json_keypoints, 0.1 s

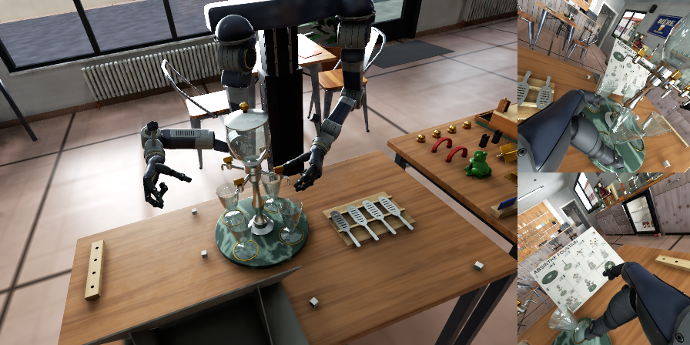R 342 -507 200, 71 59 -37, 64 -77 0, 96, tips 15 -11 124, 24 104 125, 6 104 125, -10 40 66, -22 39 59. L 329 -139 123, 0 -93 -36, -100 0 0, 96, tips 15 12 123, 24 -105 124, 6 -106 125, -10 -40 66, -21 -39 60. Base. Camera 1089 -420 765, -78 18 -61, 30 95 -10
{"right": {"points": [257.0, -578.3, 244.7, 305.2, -462.5, 199.6, 379.6, -551.5, 199.9], "thumb": [14.9, -10.6, 123.5], "index": [24.0, 103.8, 125.0], "middle": [6.2, 104.3, 125.1], "ring": [-10.1, 39.8, 65.8], "little": [-21.6, 39.1, 59.2]}, "left": {"points": [328.8, -27.3, 166.0, 271.3, -139.4, 122.5, 387.3, -138.9, 122.7], "thumb": [15.0, 12.3, 122.9], "index": [23.8, -105.4, 124.1], "middle": [6.3, -106.0, 124.8], "ring": [-9.5, -40.3, 66.1], "little": [-21.2, -38.9, 59.6]}, "base": [0.0, 0.0, 0.000]}

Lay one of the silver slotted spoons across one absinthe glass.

{"right": {"points": [257.0, -578.4, 244.7, 305.3, -462.6, 199.6, 379.7, -551.6, 199.8], "thumb": [14.9, -10.7, 123.5], "index": [24.1, 104.0, 125.1], "middle": [6.1, 103.7, 125.3], "ring": [-10.1, 39.6, 65.7], "little": [-21.5, 39.1, 59.3]}, "left": {"points": [328.5, -18.0, 166.5, 271.0, -130.1, 123.0, 387.0, -129.7, 123.1], "thumb": [15.1, 12.4, 122.8], "index": [23.7, -105.5, 123.9], "middle": [6.2, -105.3, 125.2], "ring": [-9.5, -40.4, 66.1], "little": [-21.1, -38.9, 59.7]}, "base": [-0.3, 0.1, 0.000]}
